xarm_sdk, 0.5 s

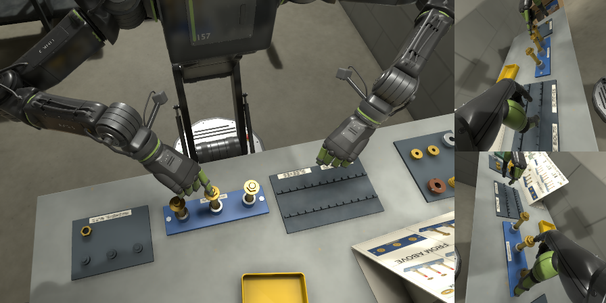R 419 -155 143, 1 2 -100, 62 79 2, 73, tips 15 -12 123, 14 109 122, 6 43 74, -10 40 66, -22 39 59. L 420 204 123, 0 0 -100, -50 87 0, 19, tips 15 -23 124, 15 -71 125, 6 -43 74, -10 -40 65, -21 -39 60. Base. Camera 693 -130 786, -46 12 -88, 23 97 1
right.set_servo_cartesian([418.8, -155.0, 142.9, 178.8, 0.0, 141.8])
right.set_gripper_position(648)
right.move_thumb(14.9, -12.1, 122.7)
right.move_index(13.5, 108.9, 122.0)
right.move_middle(6.3, 43.3, 74.2)
right.move_ring(-10.2, 40.3, 65.8)
right.move_little(-21.7, 38.9, 59.5)
left.set_servo_cartesian([420.1, 204.1, 122.8, 179.9, 0.1, -150.0])
left.set_gripper_position(165)
left.move_thumb(15.0, -23.3, 124.1)
left.move_index(15.4, -70.6, 125.0)
left.move_middle(6.1, -43.4, 73.7)
left.move_ring(-9.6, -40.5, 65.5)
left.move_little(-21.1, -38.8, 59.6)
base.move(0.0, 0.0, 0.0)

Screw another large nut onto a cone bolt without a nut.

right.set_servo_cartesian([393.3, -156.7, 169.3, 180.1, -0.2, 141.9])
right.set_gripper_position(622)
right.move_thumb(15.7, -12.2, 123.3)
right.move_index(15.5, 104.4, 123.9)
right.move_middle(6.1, 43.1, 74.1)
right.move_ring(-10.3, 40.2, 65.8)
right.move_little(-21.4, 38.9, 59.5)
left.set_servo_cartesian([419.6, 203.6, 123.3, 180.0, 0.1, -150.0])
left.set_gripper_position(167)
left.move_thumb(15.2, -23.3, 124.1)
left.move_index(14.9, -70.8, 124.9)
left.move_middle(6.0, -43.6, 74.0)
left.move_ring(-9.7, -40.4, 65.2)
left.move_little(-20.8, -38.8, 59.6)
base.move(-0.1, -0.1, 0.0)
